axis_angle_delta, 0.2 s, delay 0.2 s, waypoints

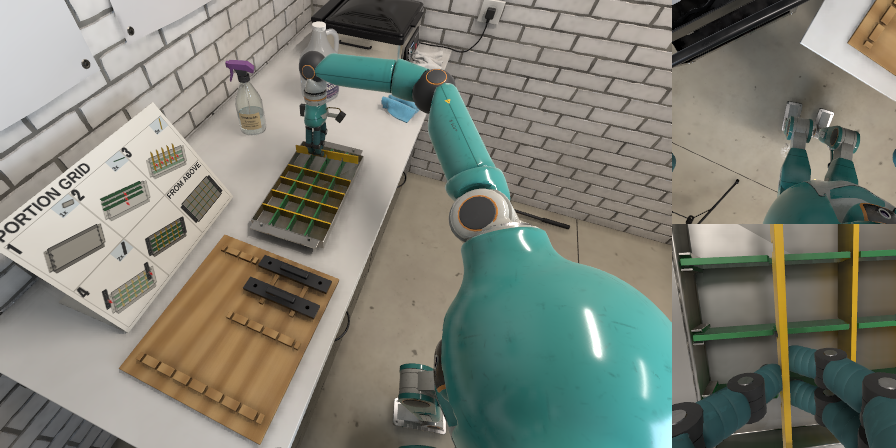R 452 -607 66, -5 13 -99, 24 96 11, 0, tips 0 -7 144, 12 7 146, -12 7 146. L 367 236 355, 0 0 -100, 19 -98 0, 126, tips 0 75 145, 12 -74 147, -12 -74 147. Base. Camera 332 183 730, 5 -62 -79, -99 -10 2

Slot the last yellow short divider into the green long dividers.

right position: 0.0 0.0 -1.0; rotation: -0.80 -0.59 0.09 0.5; gripper: 0.0; thumb: 0.0 2.6 -1.7; index: 0.0 -2.1 -1.2; middle: 0.0 -2.1 -1.2
left position: 0.1 -0.1 0.0
base: 0.0 0.0 0.0
